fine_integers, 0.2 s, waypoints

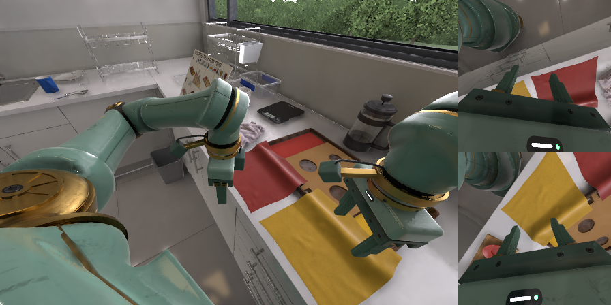R 402 -31 155, 0 0 -100, 81 59 0, 63. L 338 224 128, -1 0 -100, 81 59 0, 63. Base. Head 40 42. Camera 156 54 465, 57 48 -67, 64 -77 0
40155,-3139,15514,14200,27981,-6,6305,33816,22414,12837,-14216,-27945,-16,6300,0,0,0,6990,7348

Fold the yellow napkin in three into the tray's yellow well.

39061,-3779,15041,16270,26891,25,5805,34549,20661,12488,-16196,-26892,17,5800,11,58,6,6990,7349
